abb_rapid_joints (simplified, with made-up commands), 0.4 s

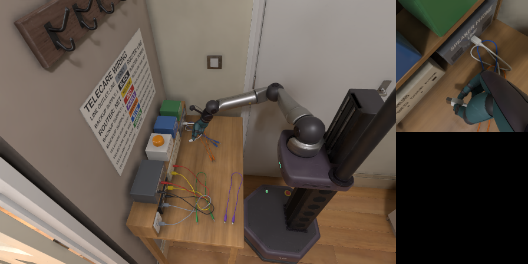R joints 74 100 84 90 78 -58 -80, 601 -169 853, 27 68 -69, 38 -73 -57, 2, tips 16 35 124, 16 59 125, 6 45 64, -10 43 56, -22 42 51. Torso joints 732. Base. Camera 394 685 1845, 14 -67 -73, -99 -13 -6
MoveAbsJ [74.0,100.0,84.5,90.3,77.8,-57.6,-79.8], v10, fine, tool0;
g_MoveTo 1.8;
Set_thumb [16.4,34.9,123.9];
Set_index [16.0,58.9,125.2];
Set_middle [6.2,44.6,63.5];
Set_ring [-9.7,42.9,56.4];
Set_little [-21.7,41.6,51.1];
Set_torso [731.8];
Set_base [0.0,0.0,0.0];

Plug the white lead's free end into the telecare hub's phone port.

MoveAbsJ [73.6,104.8,88.3,83.3,90.0,-60.8,-69.6], v80, fine, tool0;
g_MoveTo 0.0;
Set_thumb [17.4,41.3,121.9];
Set_index [16.8,52.8,123.3];
Set_middle [5.9,44.7,63.9];
Set_ring [-9.9,42.2,57.0];
Set_little [-21.4,41.6,51.0];
Set_base [0.1,0.0,0.0];
